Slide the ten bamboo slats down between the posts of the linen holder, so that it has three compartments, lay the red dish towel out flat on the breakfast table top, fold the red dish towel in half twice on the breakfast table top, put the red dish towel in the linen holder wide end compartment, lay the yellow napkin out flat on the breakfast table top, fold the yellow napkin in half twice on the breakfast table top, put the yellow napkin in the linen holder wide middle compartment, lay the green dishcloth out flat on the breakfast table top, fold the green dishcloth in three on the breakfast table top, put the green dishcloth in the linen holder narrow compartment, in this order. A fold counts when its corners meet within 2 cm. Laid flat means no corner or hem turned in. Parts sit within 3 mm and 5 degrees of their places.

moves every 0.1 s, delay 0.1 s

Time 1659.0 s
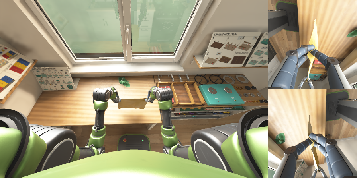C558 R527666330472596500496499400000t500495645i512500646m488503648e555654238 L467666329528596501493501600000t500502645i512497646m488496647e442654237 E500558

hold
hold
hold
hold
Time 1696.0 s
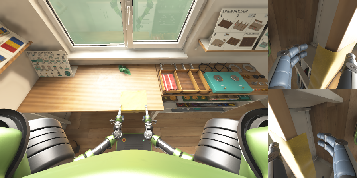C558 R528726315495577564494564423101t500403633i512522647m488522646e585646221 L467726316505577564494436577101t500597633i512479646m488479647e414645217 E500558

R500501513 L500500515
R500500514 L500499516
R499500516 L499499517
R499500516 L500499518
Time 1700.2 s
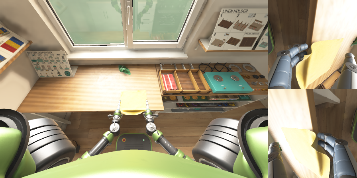C558 R528708321495582557495557418101t500403633i512522647m488522646e582644213 L466708320505582557494443582096t500593636i512480646m488480647e415643209 E500558

Lt500480509
Lt500468510
Lt500467508
Lt500467504
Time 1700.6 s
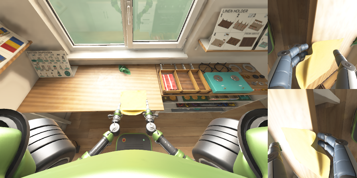C558 R527708321495582557495557418101t500403633i512522647m488522646e582644213 L466708320505582557494443582064t500561650i512480646m488481647e415643209 E500558

Lt500467500
Lt500467496
Lt500468493
Lt500477491
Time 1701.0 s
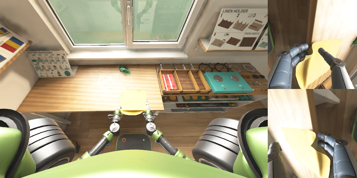C558 R527708321495582557495557418101t500403633i512522647m488522646e582644213 L466708320505582557494443582023t500520650i512480646m488481647e415643209 E500558

Lt500486494
hold
hold
Rt500509507i500498500m500498501
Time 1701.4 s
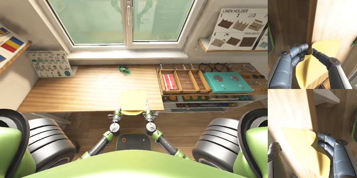C558 R527708321495582557495557418101t500403633i512522647m488522646e582644213 L466708320505582557494443582004t500502643i512480646m488481647e415643209 E500558

Rt500522513m500498500
Rt500512507
Rt500518509
Rt500533510
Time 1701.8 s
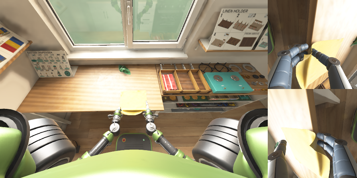C558 R527708321495582557495557418083t500419643i512520647m488520647e582644213 L466708320505582557494443582004t500502642i512480646m488481647e415643209 E500558

Rt500533509
Rt500533505
Rt500533500
Rt500533497
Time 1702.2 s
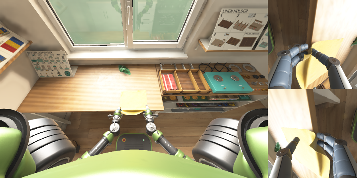C558 R527708321495582557495557418045t500458653i512520647m488520646e582644213 L466708320505582557494443582004t500502642i512480646m488481647e415643209 E500558

Rt500527494
Rt500519493
Rt500514493
Rt500509494
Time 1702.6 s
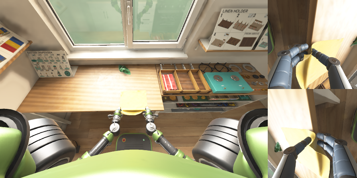C558 R527708321495582557495557418011t500491647i512520647m488520646e582644213 L466708320505582557494443582004t500502642i512480646m488481647e415643209 E500558

hold
R500500498t500501502i500495500m500495500 L501500497t500501503i500505500m500505500
R500501493t500499503 L502501492
R500501491t500500502i500494500m500495500 L502501491t500500502i500505500m500505500
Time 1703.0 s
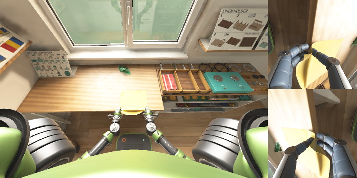C558 R527708321495582557494557418003t500497644i512518647m488518647e582644213 L467708319505582557494443582003t500502644i512482647m488483647e415643210 E500558

R500501492t500502501i500494500m500495500 L501501493t500499501i500505500m500505500
Ri500494500m500495500 Li500505500m500505500
Ri500494500m500495500 Lt500499500i500505500m500505500
Ri500494500m500495500 Li500505500m500506500
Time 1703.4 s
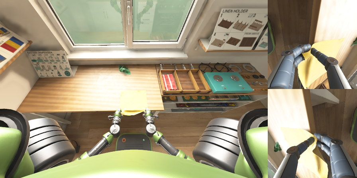C558 R527709319495582557495557418000t500498646i512512647m488512647e585643214 L467709317505582557494443582000t500502646i512488647m488488647e413642210 E500558

Ri500493499m500494500 L500500499i500506500m500506500
Rt500502499i500492499m500493499 Li500506499m500507499
Ri500492499m500493499 Li500507499m500507499
Ri500491499m500492499 Li500507499m500508499
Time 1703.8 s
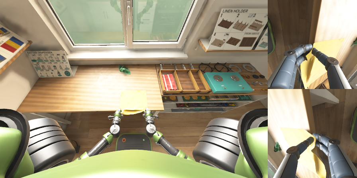C558 R527709318495582557495557418000t500495647i512508648m488509648e585643214 L467709317505582557494443582000t500504647i512491647m488492648e412642210 E500558

Ri500492498m500492499 Li500507499
Rt500509496i500491496m500493497 Lt500496498i500504498m500504498
Rt500521489i500483491m500484492 Lt500484492i500512494m500513494
Rt500530480i500475485m500477486 Lt500474484i500520489m500521488
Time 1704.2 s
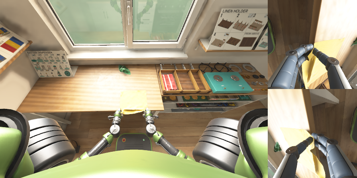C558 R527709318495582557495557418000t500494647i512506649m488507648e585643214 L467709317505582557494443582000t500505647i512494648m488494648e412642210 E500558

Rt500532477i500472483m500474485 Lt500468478i500525485m500527484
Rt500531478i500473484 Li500525486
Rm500476486 Lt500471480m500525486
Rt500530479
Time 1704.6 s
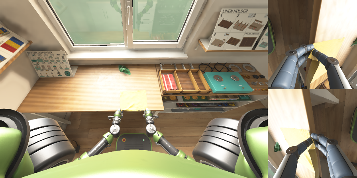C558 R527709318495582557495557418000t500497646i512504648m488505647e585643214 L467709317505582557494443582000t500502645i512496646m488496647e412642210 E500558

hold
hold
hold
hold
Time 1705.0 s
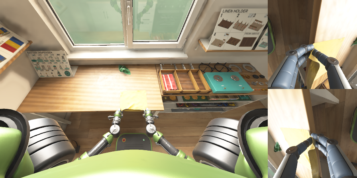C558 R527709318495582557495557418000t500497646i512504648m488505647e585643214 L467709317505582557494443582000t500502645i512496646m488496647e412642210 E500558

hold
hold
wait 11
R500497501498500500500 L500497501498500500500
R500493502496500500500 L500493503496500500500
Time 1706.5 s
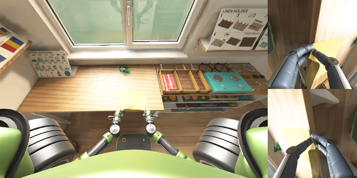C558 R527709318495582557495557418000t500497646i512504648m488505647e585643214 L467709317505582557494443582000t500502645i512496646m488496647e412642210 E500558

R501487505493500500500 L500487506493500500500
R501483508491500500500 L500482510491500500500
R502481512490500501500 L499480513490500500500
R502481515489500501500 L498480516489500500500i500523487
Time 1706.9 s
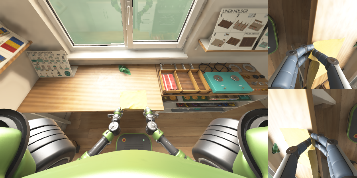C558 R528705320496586551494551414000t500497646i512504648m488505647e582643212 L467705319505586551494449586000t500502645i512496646m488496647e415642209 E500558

R503481517488500501500 L498482518488500500500
R503481519486500500500 L498483520486500499500
R503483521485499500500 L499484522485501499500
R502485524484499500500 L499484523484501499500
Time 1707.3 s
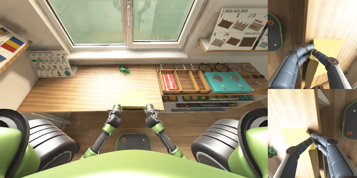C558 R529700325495592539493539408000t500497646i512504648m488505647e574646212 L466700324505592539493461592000t500502645i512496646m488496647e424645210 E500558

R501487527483498500500 L500486525483502500500
R501489529483498500500 L500489527483502500500
R502492530483498501500 L500492529483502500500
R503495530483498501500 L500495529483502500500
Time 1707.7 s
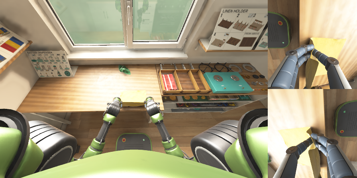C558 R529696333494597522495522403000t500497646i512504647m488505647e564651222 L466696332506597522494478597000t500502645i512496646m488496647e434650220 E500558

R503496531483499501500 L500497530482502500500
R504497531482499500500 L500497531482501500500
R504498530482499500500 L500498531483501500500
R503500529483499500500 L500499531483501500500
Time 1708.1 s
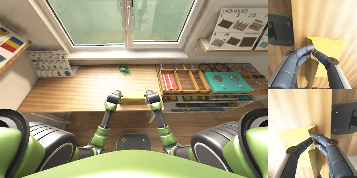C558 R529695342492600504496503400000t500497646i512504647m488505647e556654238 L467695341507600503496497600000t500502645i512496646m488496647e441654237 E500558

R502502528484499500500 L499500528484501500500
R501504526486499500500 L499502526485501500500
R501506525487499500500 L498505524487500500500
R501509524487499500500 L498509523488500500500
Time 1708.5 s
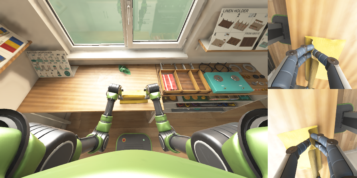C558 R530695350492599488498488401000t500497646i512504647m488505647e552654255 L467695348508599488498512599000t500502645i512496646m488496647e445654254 E500558

R501511524488500500500 L498511523488500500500
R501511523488500499500 L498511522488500500500
R501511521490500499500 L498511521489501500500
R502510519491500499500 L498511519491501501500
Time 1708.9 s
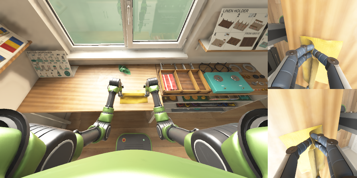C558 R530699358492596473499473404000t500497646i512504647m488505647e549651269 L467698357509596474499527596000t500502645i512496646m488496647e447651268 E500558

R502511517492500500500 L498511518492500501500
R503511515492500500500 L499511516492500501500
R503511512493500500500 L499510513493500501500
R502509510495500499500 L499508509495500501500
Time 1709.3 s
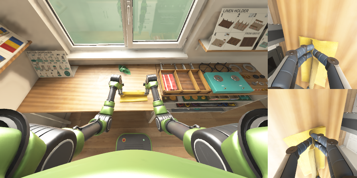C558 R530702363491593465500464407000t500497646i512504647m488505647e548648280 L467701362508593464500536593000t500502645i512496646m488496647e449648279 E500558

R502506506497500499500 L499506505497500501500
hold
hold
hold
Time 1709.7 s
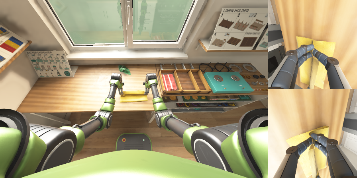C558 R530704366492592461500461408000t500497646i512504647m488505647e548645285 L467703364508592461500539592000t500502645i512496646m488496647e449646284 E500558

hold
hold
hold
hold
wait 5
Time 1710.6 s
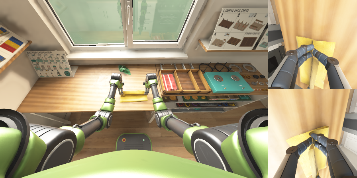C558 R530704366492592461500461408000t500497646i512504647m488505647e548645285 L467703364508592461500539592000t500502645i512496646m488496647e449646284 E500558

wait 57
R501501500499500499500 L498500499499499501500
R500502502 L498501500
R500503505498501499500 L497502501498499501500
R499503508497502499500 L497503502497498500500
R499504510497502499500 L496504502497498500500
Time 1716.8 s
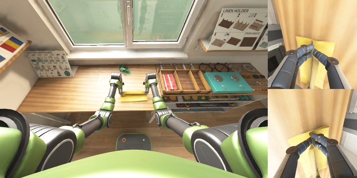C558 R530704367492591460500460408000t500497646i512504647m488505647e547644287 L466703365509591460500540592000t500502645i512496646m488496647e449645285 E500558

R498504511496502499500 L496504502497498501500
R497504512 L496504502497498501500
R496503511497502500500 L496504502497498501500
R497503509 L496504501497499501500
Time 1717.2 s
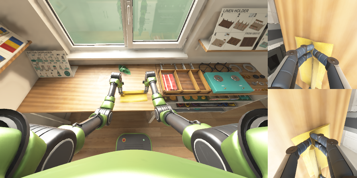C558 R529705371491590457498456410000t500497646i512504647m488505647e547641293 L466704366510590457498543590000t500502645i512496646m488496647e449644287 E500558

R498502506498501500500 L496503500497499501500
R499501503498501499500
L498501499
hold
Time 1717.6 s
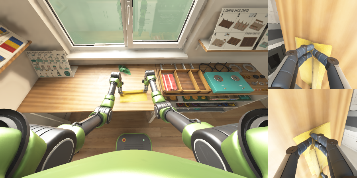C558 R528706373490589455498454411000t500497646i512504647m488505647e546638297 L465705366510589455498546589000t500502645i512496646m488496647e449643290 E500558

hold
hold
hold
hold
hold
hold
hold
hold
R501501498
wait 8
R501500499504500499500t500527482i500477487m500479488 L499501499504499501500t500474483i500520489m500521488
R501499500508501499500t500508492i500495494m500495495 L499500500508499501500t500493493i500504496m500504495
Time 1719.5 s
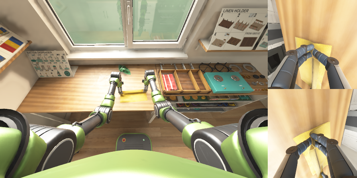C558 R528706373490589455497454411000t500497646i512504647m488505647e546638298 L465705367510589455497546589000t500502645i512496646m488496647e449642290 E500558

R501499501513501498500t500483499i500514499m500516500 L499500501513499502500t500517500i500484500m500485499
R500498502516502498500t500474500i500521500m500518500 L499499502516499502500t500527500i500481500m500478500
R500498503518502498500t500471501i500527501m500526501 L499499503518498502500t500528501i500474501m500473501
R499498504519502498500t500484501i500517501m500516501 L500498504519498501500t500517501i500484501m500483501
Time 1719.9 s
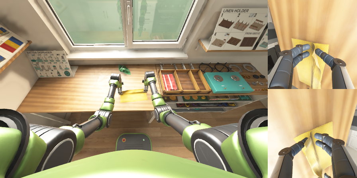C558 R528706375491594467496466406023t500478645i512518646m488519646e546641292 L464705368509594467496533594023t500521645i512482646m488481646e449645285 E500558

R500498504518501499500t500495500i500508500m500508500 L499498505518498501500t500506500m500493500
R500498504517501499500 L499498505517499501500i500498500
R500498504514501499500 L499498505514499501500t500499500
R500498503510501499500 L500498503510499501500
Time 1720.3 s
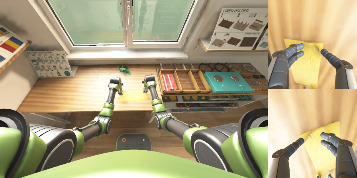C558 R528705377492599486494485401044t500468645i512530647m488530647e547646283 L464705370508599486494515599045t500532645i512470647m488470646e448649276 E500558

R500499502506500499500 L500498502
R499499501503500500500
hold
L500499499501500500500
